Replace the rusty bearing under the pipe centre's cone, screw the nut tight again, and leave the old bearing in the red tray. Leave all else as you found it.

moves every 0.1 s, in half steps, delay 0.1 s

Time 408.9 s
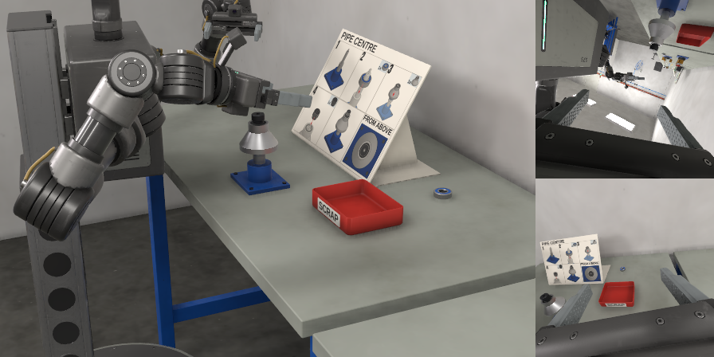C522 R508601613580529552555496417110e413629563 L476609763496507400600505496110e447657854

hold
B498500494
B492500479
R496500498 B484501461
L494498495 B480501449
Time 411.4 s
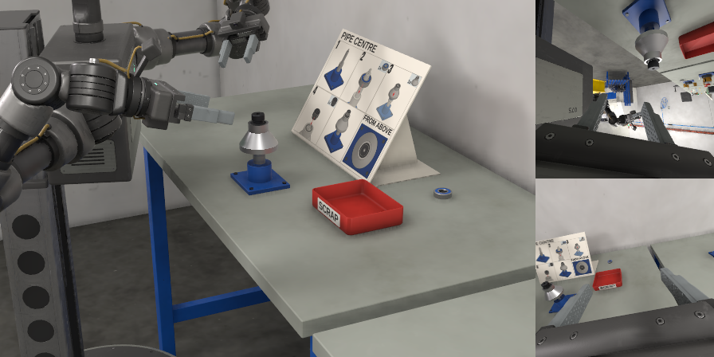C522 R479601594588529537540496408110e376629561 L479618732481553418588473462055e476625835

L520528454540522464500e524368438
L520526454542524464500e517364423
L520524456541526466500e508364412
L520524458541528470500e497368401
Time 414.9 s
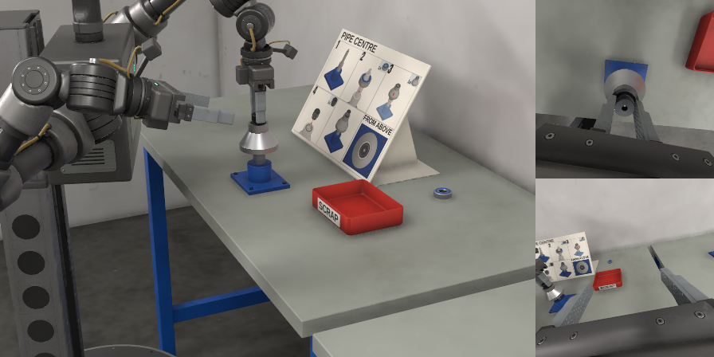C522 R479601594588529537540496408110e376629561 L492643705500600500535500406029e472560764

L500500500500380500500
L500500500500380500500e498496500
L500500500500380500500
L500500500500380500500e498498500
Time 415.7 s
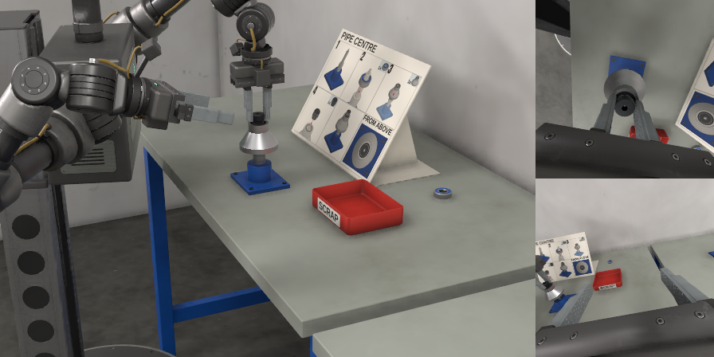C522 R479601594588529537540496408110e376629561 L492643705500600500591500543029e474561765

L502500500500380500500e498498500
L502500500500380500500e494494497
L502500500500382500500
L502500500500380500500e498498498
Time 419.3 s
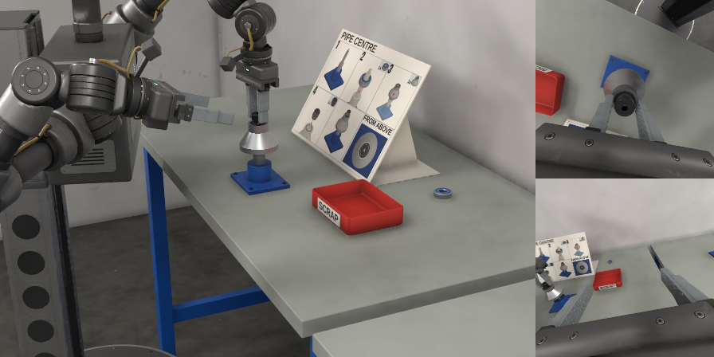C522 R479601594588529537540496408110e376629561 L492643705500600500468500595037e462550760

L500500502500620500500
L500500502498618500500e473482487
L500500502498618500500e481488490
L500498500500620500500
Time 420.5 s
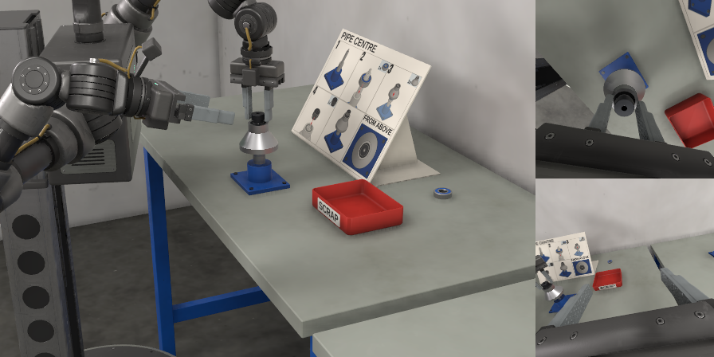C522 R479601594588529537540496408110e376629561 L492643705500600500588500452037e457547757

L500500500500574500500
L500500500500530500500
hold
L500500502500500500482
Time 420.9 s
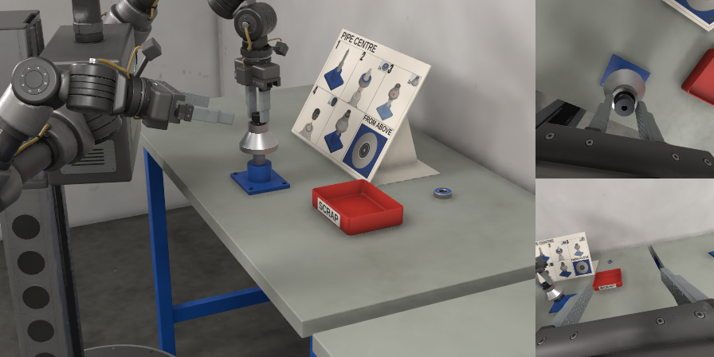C522 R479601594588529537540496408110e376629561 L492643705500600500559500419037e456546757

L500500502
hold
hold
L500500500500492500500
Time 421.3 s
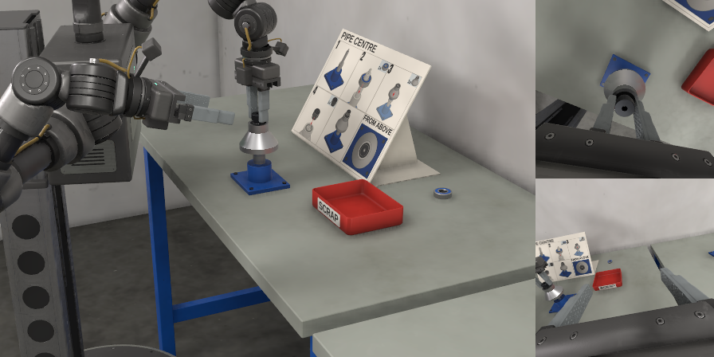C522 R479601594588529537540496408110e376629561 L492643705500600500559500419029e456546757

L500500500500452500500
L500498500500410500500
L500498500500384500500
L500498500500380500500
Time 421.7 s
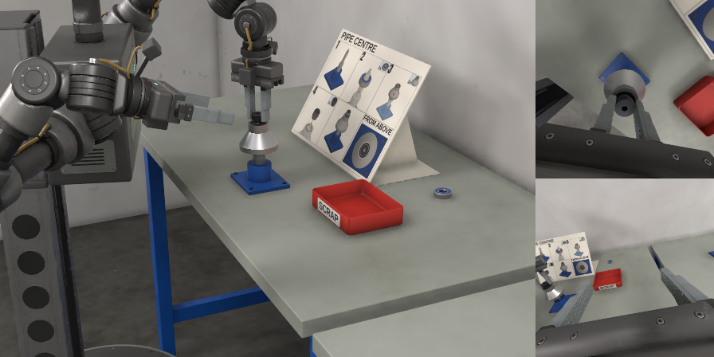C522 R479601594588529537540496408110e376629561 L492643705500600500591500459029e459548759

L500498500500380500500
L500498500500380500500
L500498500500380500500
L502498500500380500500
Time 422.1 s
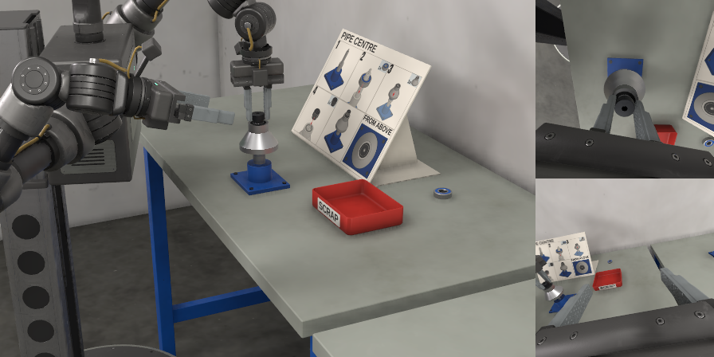C522 R479601594588529537540496408110e376629561 L492643705500600500592500540029e464552762

L502498500500380500500
L502498500500380500500
L502498500500380500500e518518506
L502498500500380500500
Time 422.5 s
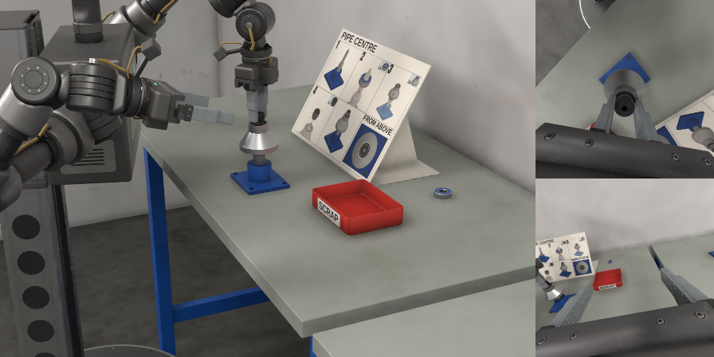C522 R479601594588529537540496408110e376629561 L492643705500600500541500591029e468556763

L502498500500380500500
L502498500500380500500
L502498500500380500500
L502498500500380500500e504504500
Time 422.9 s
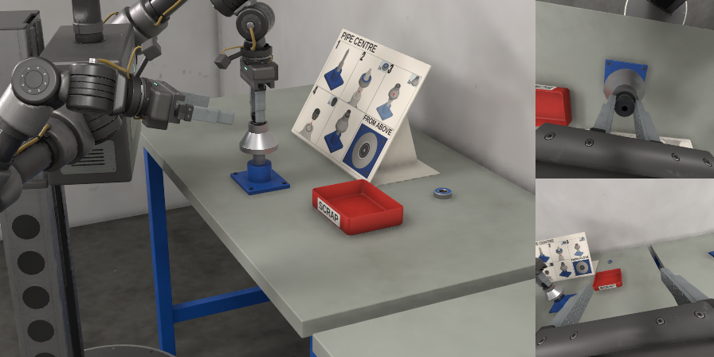C522 R479601594588529537540496408110e376629561 L492643705500600500460500592029e472560764

L502498502500380500500
L502498502502380500500e494492497
L502498502502380500500
L502498502502380500500e494492497
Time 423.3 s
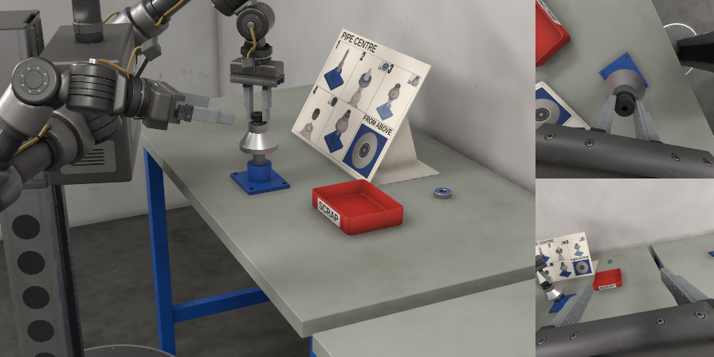C522 R479601593588529537540496408110e376629561 L492643705500600500402500522029e474562765

L502498502500380500500e498498498
L502498502500380500500e494492497
L500498502500380500500
L500498502500388500500e506508501
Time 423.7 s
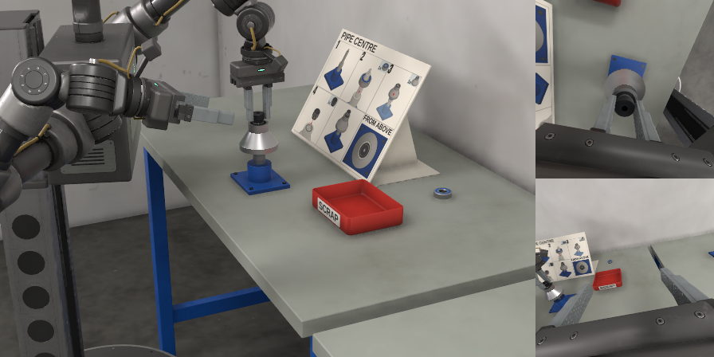C522 R479601593588529537540496408110e376629561 L492643705500600500418500442029e474561765

L500498502500426500500
hold
L500498502500494500500
hold
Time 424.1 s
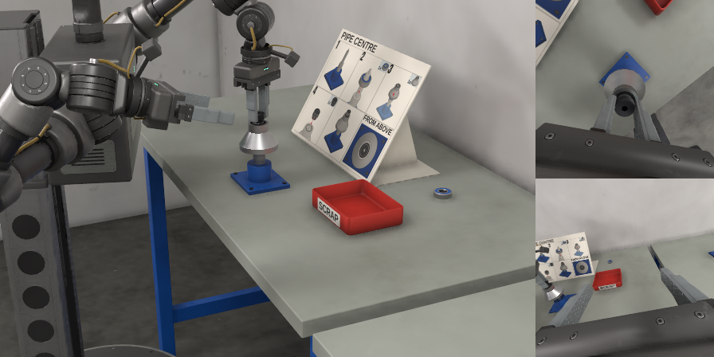C522 R479601593588529537540496408110e376629561 L492643705500600500442500419029e475563765

hold
L500498502500500500514
L500498502500500500508
hold
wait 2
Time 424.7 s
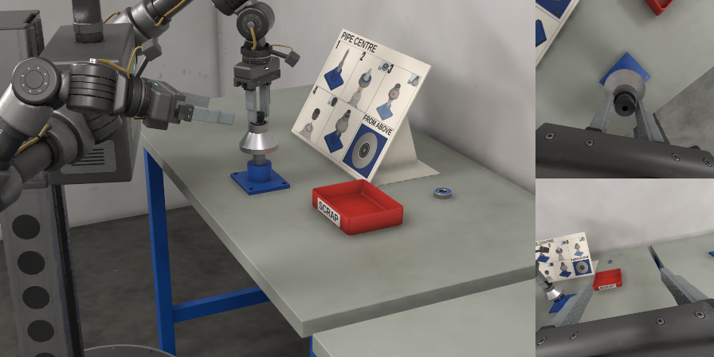C522 R479601594588529537540496408110e376629561 L492643705500600500442500419037e475562765

hold
L500500500500526500500
L500500500500570500500
L498500500500604500500
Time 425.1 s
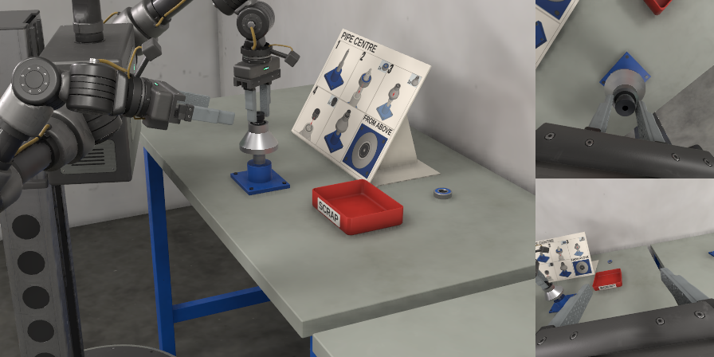C522 R479601594588529537540496408110e376629561 L492642705500600499433500426037e474562765

L498500500502618500500e479476492
L500500500502622500500
L500500502500620500500
L500500502500620500500e478476496
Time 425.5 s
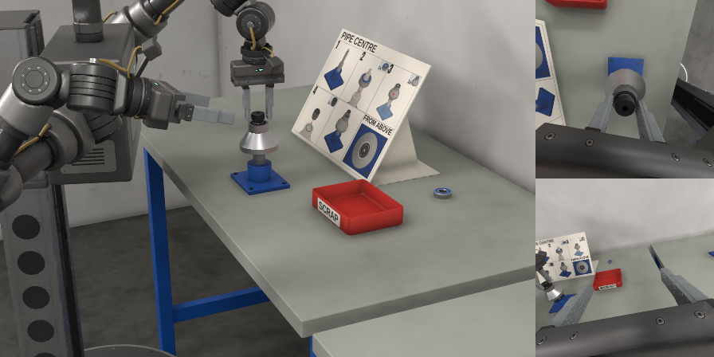C522 R479601594588529537540496408110e376629561 L492643705500600500400500499037e470557763

L500500502500618500500
L500498500500618500500
L500500500500620500500e475478492
L500500500500620500500
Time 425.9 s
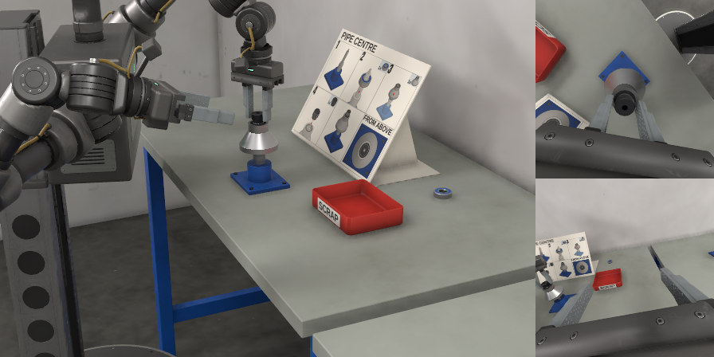C522 R479601594588529537540496408110e376629561 L492643705500600500424500565037e467554762

L500500502500620500500
L500498500498622502500e475480490
L500498500498620500500
L500500500500618500500
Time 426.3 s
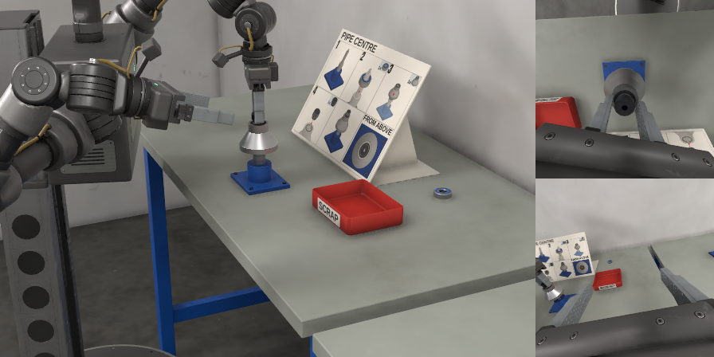C522 R479601594588529537540496408110e376629561 L492643705500600500509500600037e460549759

L500500500500620500500
L500500500500622500500
L500500502500620500500e488494495
L500500502500618500500e500500502
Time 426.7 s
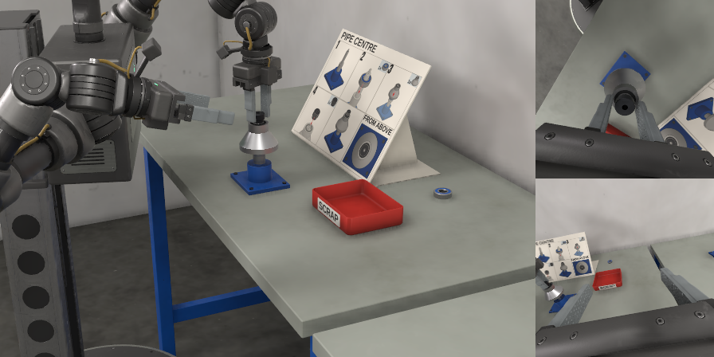C522 R479601594588529537540496408110e376629561 L492643705500600500573500568037e457547757

L500500502500618500500e504502504
L500500500500622500500
L500500500500622500500e500500502
L500498500500620502500
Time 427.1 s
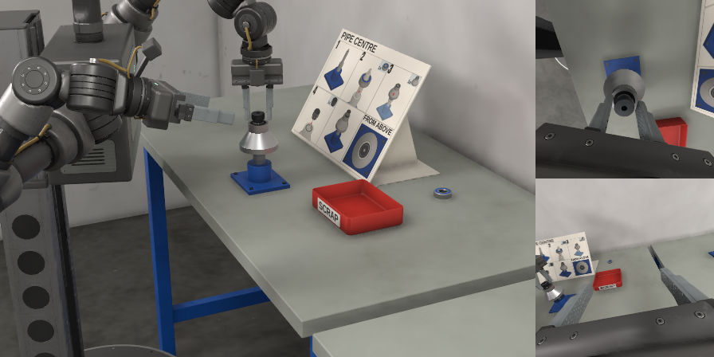C522 R479601594588529537540496408110e376629561 L492643705501600500598500481037e456546757

L500500500500618502500e504502502
L500500502500594500500
L498500500500552500500
L500498502500516500500
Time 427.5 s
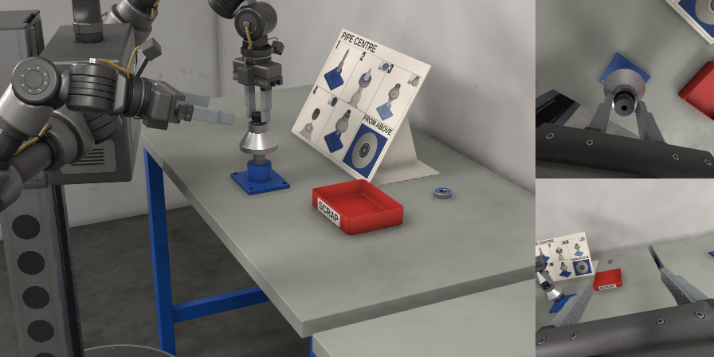C522 R479601594588529537540496408110e376629561 L492643705500600500565500424037e456546757

L500500500
L500500500500500500482
hold
hold
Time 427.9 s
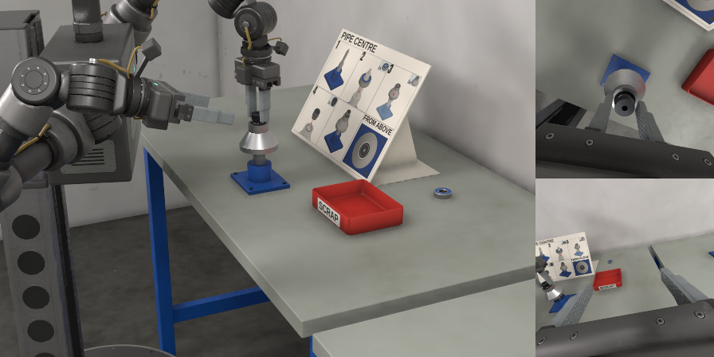C522 R479601594588529537540496408110e376629561 L492643705500600500559500419037e456546757

hold
hold
hold
L500500500500474500500
L500500500500430500500
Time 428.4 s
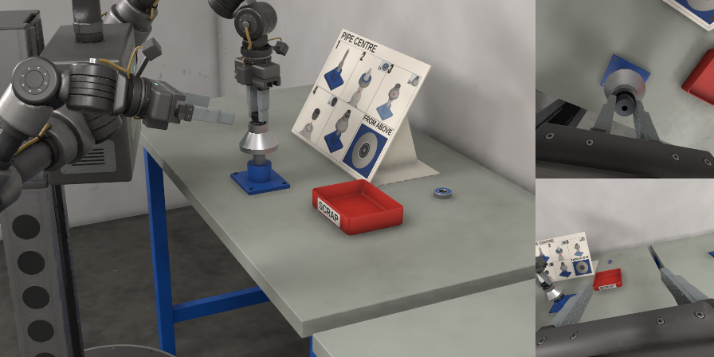C522 R479601594588529537540496408110e376629561 L492643705500600500560500420028e456546757

L500500500500394500500
L500500500500382500500
L500500500500380500500
L500500500500378500500
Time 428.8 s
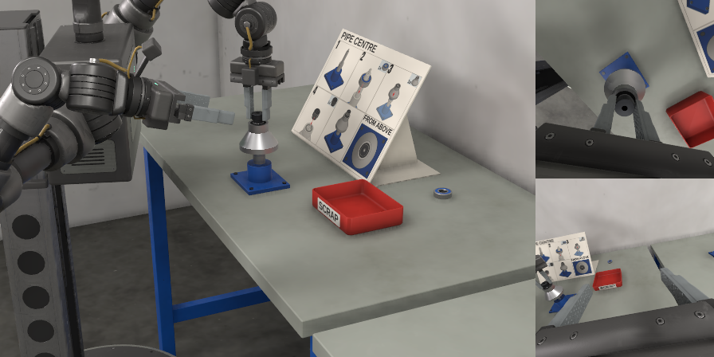C522 R479601594588529537540496408110e376629561 L492643705500600500598500479028e461550760

L500500500500380500500
L500500500500380500500
L502500500500380500500
L502500500500380500500e518516506
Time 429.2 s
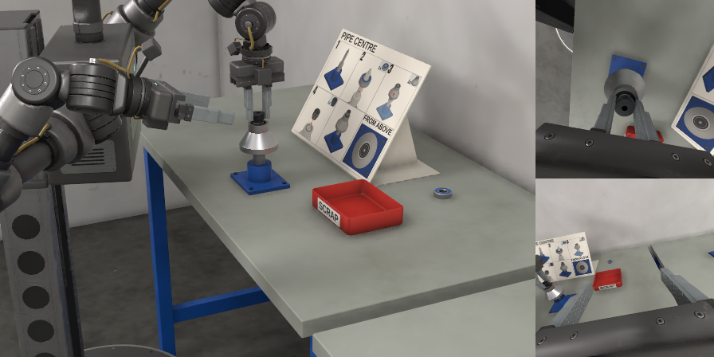C522 R479601594588529537540496408110e376629561 L492642705500600500582500558028e467554763

L502498500500378500500
L502498500500378500500
L502498500500380500500
L502498500500380500500
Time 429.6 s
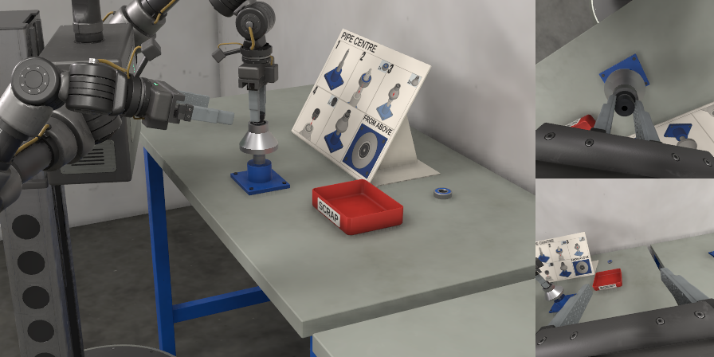C522 R479601594588529537540496408110e376629561 L492642705500600500522500598028e470557764

L502498500500380500500
L502498500502380500500e510512499
L502498500502378500500e500502498
L502498502500380500500e498498498
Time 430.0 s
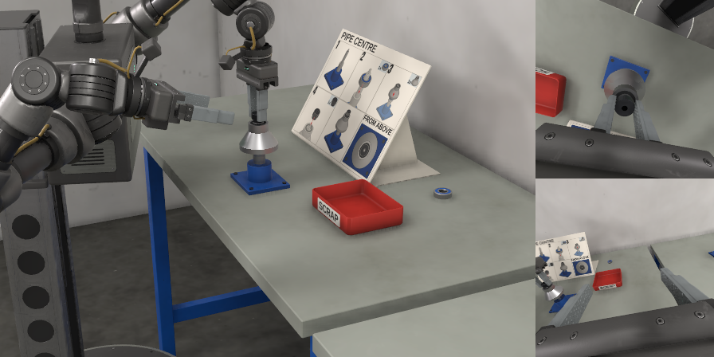C522 R479601594588529537540496408110e376629561 L492642705500600500434500575028e473561765

L502498502500380500500e498498498
L502498502500380500500e498498498
L502498502500380500500e498498498
L502498502500378500500e498498498
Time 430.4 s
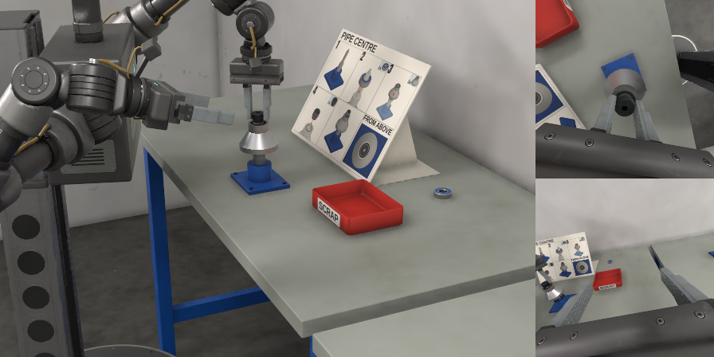C522 R479601593588529537540496408110e376629561 L492642705500600500401500512028e473561765

L500498502500380500500e498498498
L500498502500380500500
L500498502500404500500e508508501
L500498502500448502500
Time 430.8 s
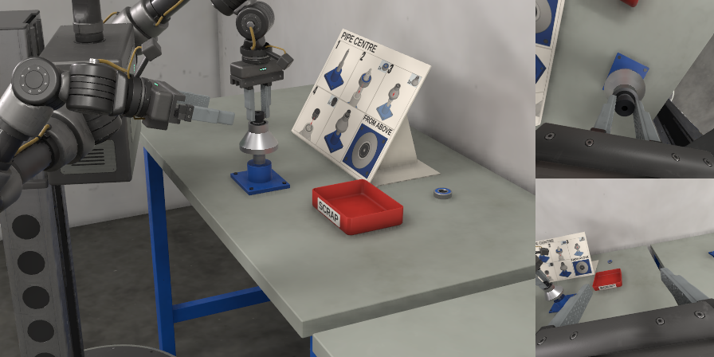C522 R479601593588529537540496408110e376629561 L492642705500600500424500434028e474562765

hold
L500498502500498500500
hold
hold
L500498502500500500515
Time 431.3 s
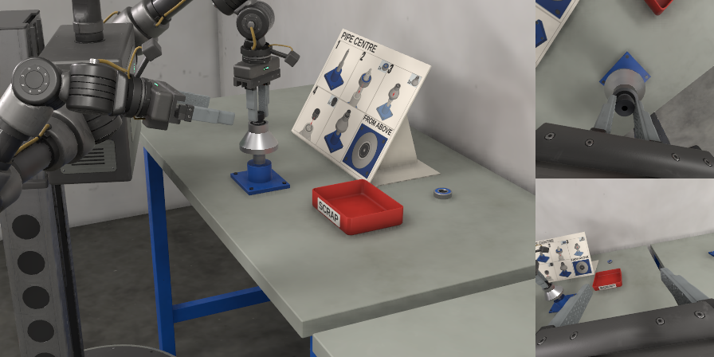C522 R479601593588529537540496408110e376629561 L492642705500600500442500419028e475562765

L500498502500500500509
hold
L500500500
L500500500500508500500
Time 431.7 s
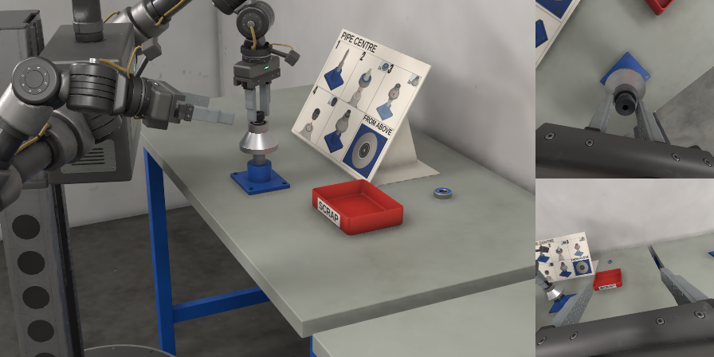C522 R479601594588529537540496408110e376629561 L492642705500600500442500419037e474562765

L500500500500546500500
L500500500500590500500
L498500500500616500500e480478496
L498500500500620500500
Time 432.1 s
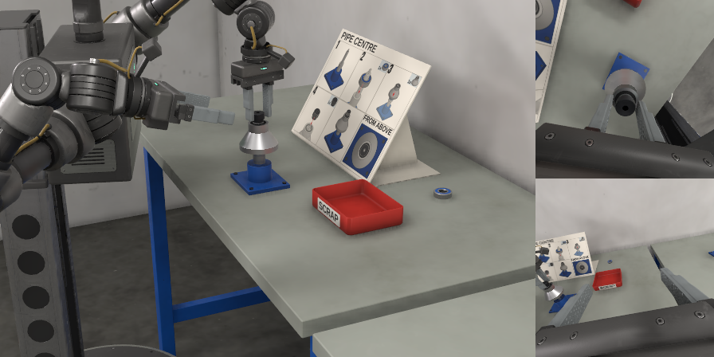C522 R479601594588529537540496408110e376629561 L492642705500600500414500449037e473561765

L500500500500618500500
L500500502500620500500e476476494
L500500502500620500500
L500498502500620500500
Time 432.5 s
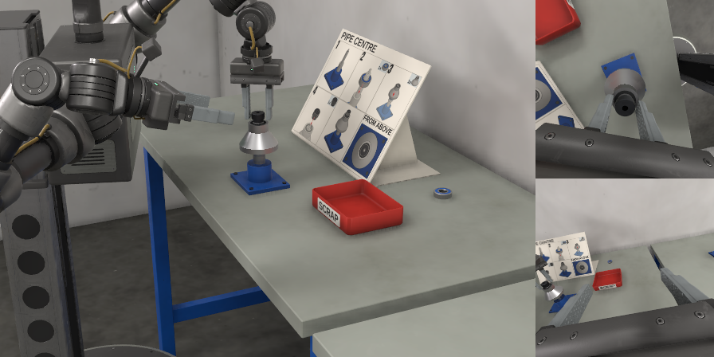C522 R479601594588529537540496408110e376629561 L492642705500600500404500530037e469556763

L500500500500618500500
L500500500500620500500e475478488
L500500500500620500500
L500498500500620500500
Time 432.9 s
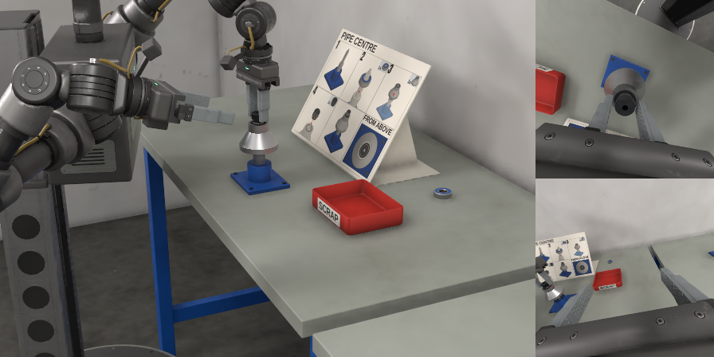C522 R479601594588529537540496408110e376629561 L492642705500600500467500594037e463551761

L500500502500620500500
L500500502500620500500e473480487
L500500500498620500500
L500498500500622500500
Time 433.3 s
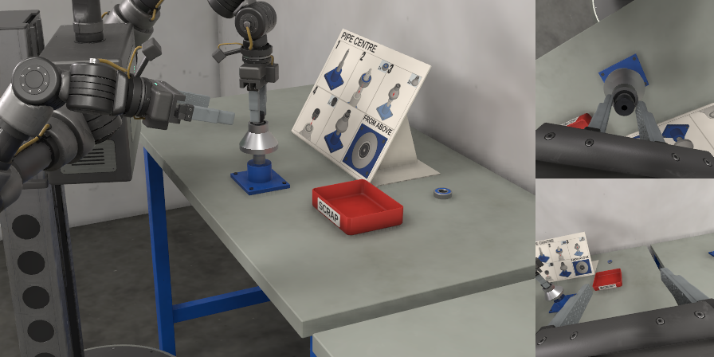C522 R479601594588529537540496408110e376629561 L492642705500600500548500588037e458547758

L500500500500620500500e487492493
L500500500500620500500e496498500
L500500500500620502500
L500500502500620502500e500500502
